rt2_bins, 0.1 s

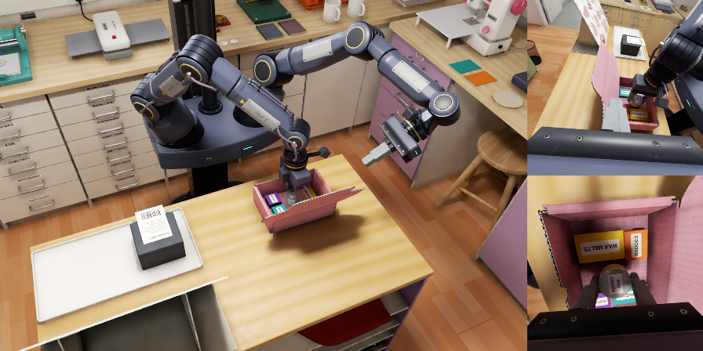R 462 94 49, 10 -1 -99, 99 -3 10, 48. L 579 231 252, -8 -82 -57, -100 3 8, 0. Base. Camera 1211 -355 1051, -62 29 -73, 40 92 2

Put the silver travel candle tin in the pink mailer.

0 128 128 123 128 128 128 165 128 128 128 128 128 128 255 128 128 128
